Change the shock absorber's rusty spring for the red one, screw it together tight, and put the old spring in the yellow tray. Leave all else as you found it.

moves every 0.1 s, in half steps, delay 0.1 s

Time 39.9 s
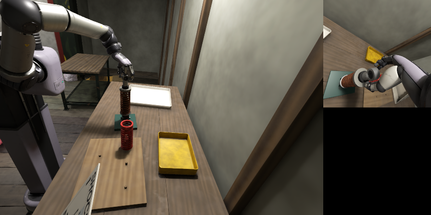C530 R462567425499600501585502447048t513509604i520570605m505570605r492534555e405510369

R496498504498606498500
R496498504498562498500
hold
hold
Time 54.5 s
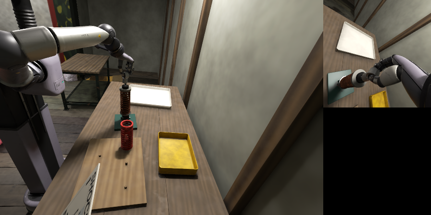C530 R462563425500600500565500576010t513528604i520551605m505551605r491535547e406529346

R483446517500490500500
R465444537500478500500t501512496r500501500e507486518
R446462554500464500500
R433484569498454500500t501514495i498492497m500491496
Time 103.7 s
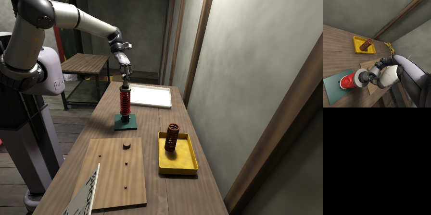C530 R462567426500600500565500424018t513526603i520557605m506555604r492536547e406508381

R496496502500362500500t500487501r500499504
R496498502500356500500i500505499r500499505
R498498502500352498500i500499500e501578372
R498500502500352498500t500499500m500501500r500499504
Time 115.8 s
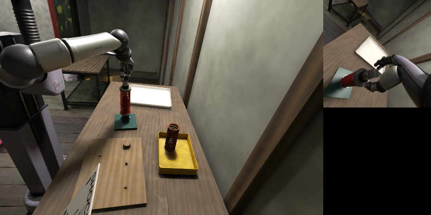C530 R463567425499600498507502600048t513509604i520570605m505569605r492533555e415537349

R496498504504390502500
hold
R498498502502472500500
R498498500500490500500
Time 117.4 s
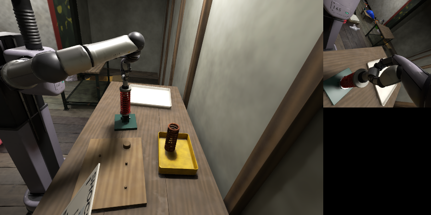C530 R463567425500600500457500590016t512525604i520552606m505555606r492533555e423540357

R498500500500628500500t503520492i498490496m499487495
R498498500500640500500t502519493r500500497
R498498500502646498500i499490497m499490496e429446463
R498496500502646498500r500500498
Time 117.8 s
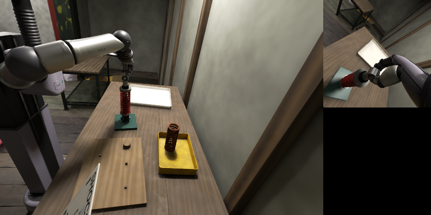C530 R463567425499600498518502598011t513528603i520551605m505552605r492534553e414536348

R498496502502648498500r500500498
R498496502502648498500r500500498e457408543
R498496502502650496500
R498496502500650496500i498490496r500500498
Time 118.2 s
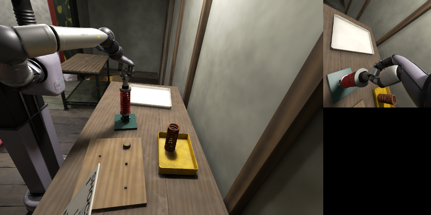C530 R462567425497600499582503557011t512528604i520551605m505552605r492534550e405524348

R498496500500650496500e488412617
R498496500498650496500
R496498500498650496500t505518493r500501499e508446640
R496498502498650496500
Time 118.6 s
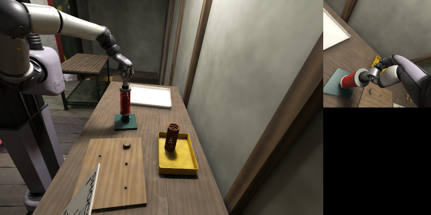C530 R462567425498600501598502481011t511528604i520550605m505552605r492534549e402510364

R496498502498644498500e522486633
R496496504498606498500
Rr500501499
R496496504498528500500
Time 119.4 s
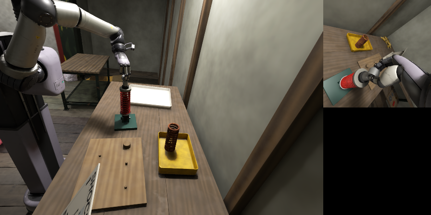C530 R462567425500600500549500413011t513528604i520551605m505552605r492536547e405506387

R498498504500496500500t501505499i500497499m500497499
R498498504500490500500t500499500i500500499m500501500r500499501
R498498504500486500500t500498500i500502500m500502500
R498498504500480500500t500497500i500503500m500503500
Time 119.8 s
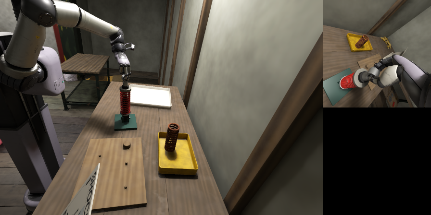C530 R462567425500600500550500414013t513527604i520552605m505553605r492536547e405506387

R498498502500460500500t500496500i500503500m500504500
R500498502500434500500t500488501i500513500m500511500r500499503e489502437
R500498500500402500500t500485500i500518499m500514500r500499504
R500500500500376502500t500487500i499515499r500498505e489526378
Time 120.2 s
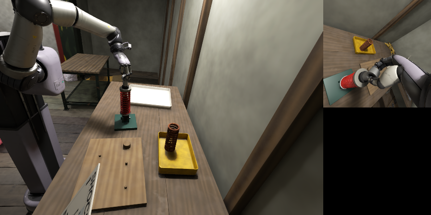C530 R462567426500600500566500424024t513522604i520558605m505558605r492535548e404506383

R498500500500360500500i499505500r500499505
R498498502502352500500r500500504
R498498502502350498500e505580367
R498498502502350498500
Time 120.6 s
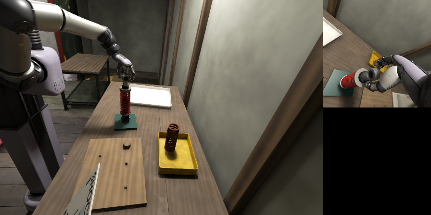C530 R462567425498600500599502484048t512510604i520571605m505569605r492533554e402511364

R500498500500350498500i500499500
R500498500502350498500e533602433
R502498500502350498500
R502498500504348498500
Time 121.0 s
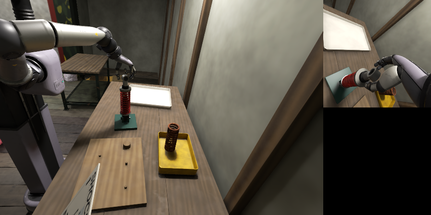C530 R462567425498600499579502561048t512509604i520570605m505570605r492534555e405525348

R502498502504348498500
R500498502504346500500e575556545
R500498504504346500500
R500498504504354500500
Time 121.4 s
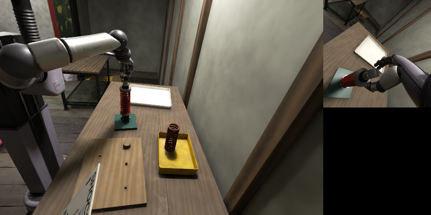C530 R463567425499600498511502599048t512509604i520570605m505570605r492534555e414536349

R498498504504392500500
R496498504502436500500
hold
R496498502500490500500
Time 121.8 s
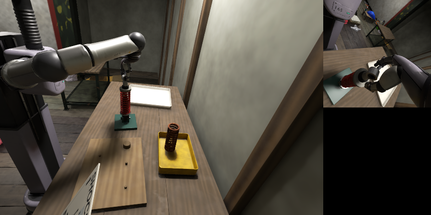C530 R463567425500600500449500586048t512509604i520570605m505570605r492534555e424540359

hold
hold
hold
R498500502500506500500t500505500i500496500m500496500
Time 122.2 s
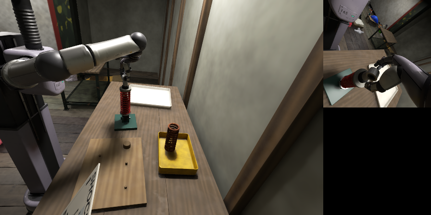C530 R463567425500600500446500584048t512509604i520570605m505570605r492534555e424540360

R498500502500510500500t500513500i500488500m500488500
R498500500500514500500i500488500m500488500
R498498500500516500500t500511500i500488500m500488500
R498498500500518500500t500509500i500489500m500492500
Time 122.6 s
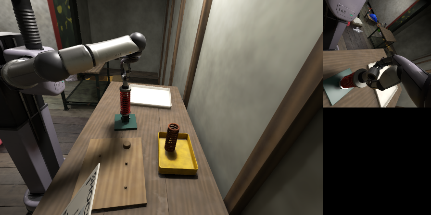C530 R463567425499600500449500586029t512518604i520560605m505560606r492534555e424540359

R498498502498526500500t500508500i500494500m500494500e489502481
R498498502498550498500t500503500i500496499m500499499
R500498500498578498500t500499500m500498499
R500498500500606500500t501507498i499494499m499494498
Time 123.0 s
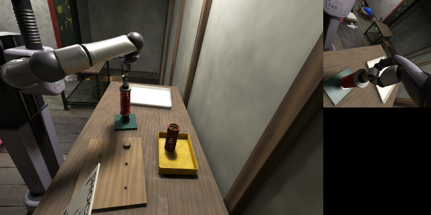C530 R463567425499600499462501592015t512526605i520552606m506554606r492534555e422540356

R498498500502626500500t502515495i499491498m499489496r500500498e435470438
R498498500502636500500t503520492i498488496m499487494
R498498500502642498500m499489495r500500497
R498498500502644498500t502517493e437430494
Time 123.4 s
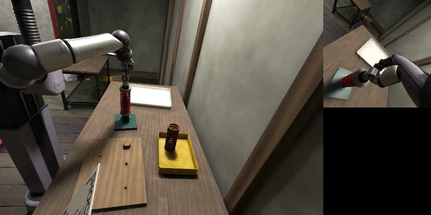C530 R463567425499600498522502598011t512528604i520551606m505553605r492534554e413535347

R498496502502646498500r500500498
R498496502502646498500m500490496r500500498e457410549
R498496500502646496500r500500498
R498496500500648496500
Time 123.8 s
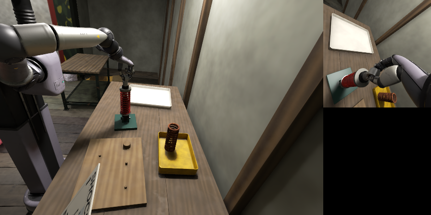C530 R462567425498600499584502555011t512528603i520551606m505552605r492534551e404523349

R498496500498648496500r500500498e486414619
R498496500498648496500
R498496502498648496500
R498496502498648498500t504517494r500501499e516466641
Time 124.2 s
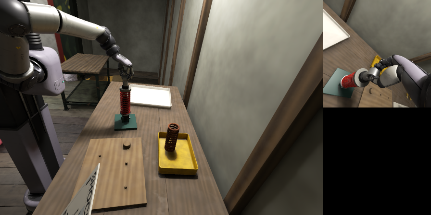C530 R462567425498600501598502480011t512528603i520551605m505552605r492534549e402510365

R496496502498640498500
R496496504498604498500
hold
Rm499491497r500501499
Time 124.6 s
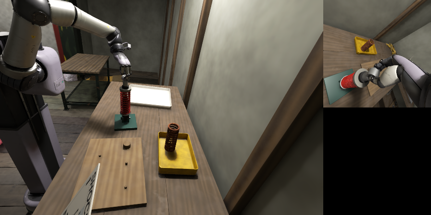C530 R462567425500600501559501419011t512528604i520550605m505552605r492535548e404506385

hold
hold
hold
R496496504500496502500t502513495i499492497m500493497
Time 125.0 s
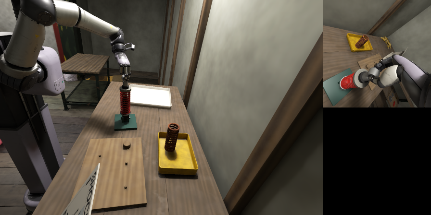C530 R462567425501600501549500413011t512528604i520550605m505552605r492536547e405506388

R496496504500490502500t501505499i500497499m500498499
R496496504500486502500t500499500i500501500m500501500
R496498504500480500500t500498500i500502500m500502500
R498498502500460500500t500497500i500502500m500503500e495502462
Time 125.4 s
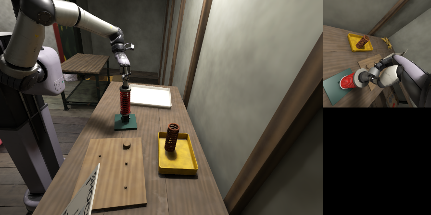C530 R462567425500600501552500415013t512527604i520552606m505553606r492536547e404505387

R498498502500434500500t500496500i500503500m500504500
R500498500500402500500t500488500i500513499m500511499r500499504
R500498500500376500500t500485501i500518499m500514500e487524379
R498498502500358500500r500500505
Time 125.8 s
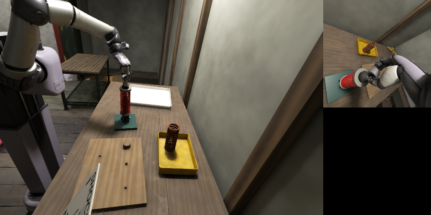C530 R462567425500600501575501434024t512522604i520558606m505558605r492536548e403506380

R496498502500352500500i500506500r500499505
R496498502502350498500i500499500e504582365
R498500502502348498500
R500498502502348498500r500500501
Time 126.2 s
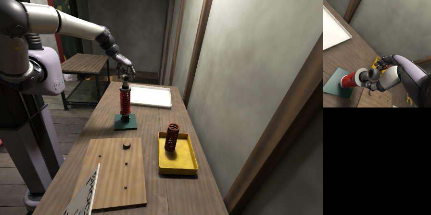C530 R462567425498600500600502505048t512510605i520571605m505569606r492534554e402513359

R502498500502348498500
R504498500502350498500e549596460
R504498500502350498500
R502500502502348498500
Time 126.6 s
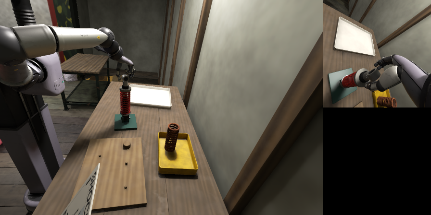C530 R462567425498600499565502576048t512509605i520570605m505569606r492534555e407528346

R500500502504346500500
R500498504504346500500e579546571
R500498504504354502500
R498498504504392502500
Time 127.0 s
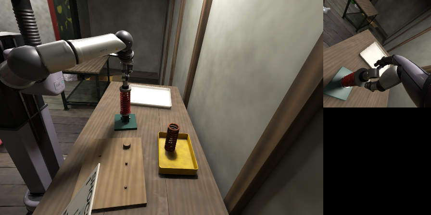C530 R463567425500600498490502599048t512509605i520570605m505569606r492534555e418537351

R498498504504436502500
R496498502
hold
hold
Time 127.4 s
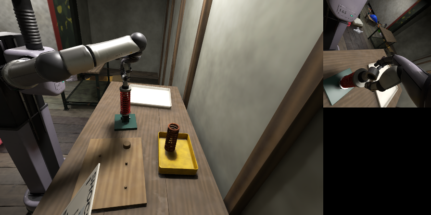C530 R463567425499600500446500584048t512509605i520570605m505569606r492534555e424540360

hold
R498500504498504498500t500503500i500496500m500495500
R498500504498510498500t500511500i500488500m500488500
R498498502500514498500i500488500m500488500
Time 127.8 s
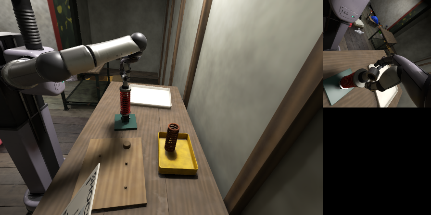C530 R463567425499600500445500584047t512510605i520569605m505568606r492534555e425540360

R498498502500516500500t500511500i500488500m500487500
R498498500500518500500t500511500i500489500m500494500
R498498502500526500500t500507500i500495500m500494500
R498500502500550500500i500495500m500499499
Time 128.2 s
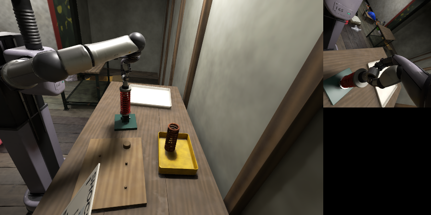C530 R463567425500600500452500588019t512523605i520554605m505555606r492534555e423540359

R498500500500576500500t501502499i500498500m500497499
R498500500500606500500t502510496i499495498m500493497r500500499e445482436
R498500500500626500500t503518493i498492496m500489495r500500497
R498498500500638500500t503520492i498490496m499487494
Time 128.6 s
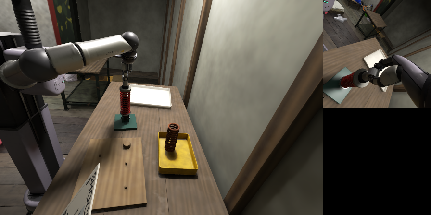C530 R463567425500600499485501599014t512526604i520551606m505555606r492534555e418538352

R496498500502642498500m499488495e430442469
R496496502502644498500t502517494r500500498
R496496502502646498500m500490496r500500498e445416520
R498496502502646498500i499489496r500500498
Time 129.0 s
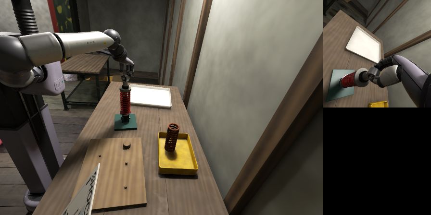C530 R463568425498600498556502583011t512528604i520551605m505552605r492534552e408530346

R498496502502648496500
R498496502500648496500r500500498e475404602
R498496502500648496500
R498496502498648496500
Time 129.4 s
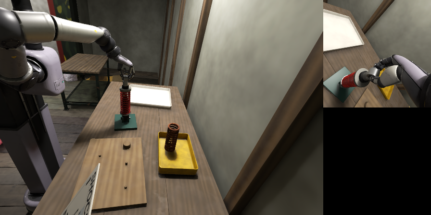C530 R462568425498600500598502519011t511528604i520550605m506552605r492534550e402515356

R498496502498648496500t505518493i498491497r500501498e504448644
R496496502496648498500
R496496504498642498500e521488631
R496496506498604498500
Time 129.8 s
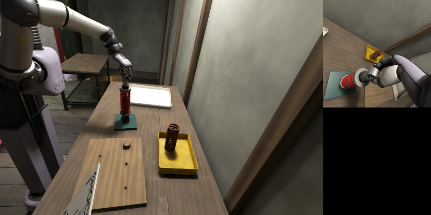C530 R462568425499600502583502444011t512528604i520550605m506552605r492535547e402506376

R498496506498562498500i498490496r499501500
hold
hold
hold
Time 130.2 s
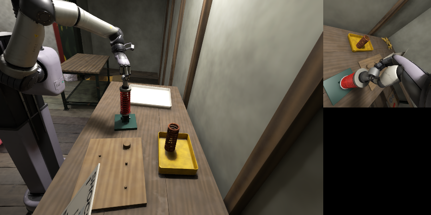C530 R462568425500600501550501413011t512528604i520551605m506552605r491536547e404506388

hold
R498496504500496500500t503513495i499492497m499493497
R498496504500490500500t501505499i500497499m500497499
R498496504500486500500t500499500i500501500m500501500
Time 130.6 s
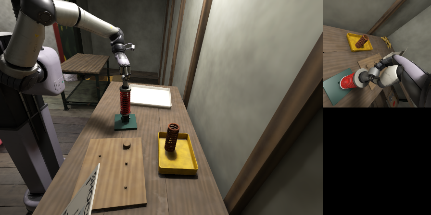C530 R462568425501600501550500413011t512528604i520551605m506552605r491536547e404506389

R498496504500480502500t500498500i500502500m500502500
R498498504500460502500t500497500i500503500m500503500
R498498502500434500500t500496500i500504500m500504500e490500439
R498498500500400500500t500488500i500512500m500511500r500499504
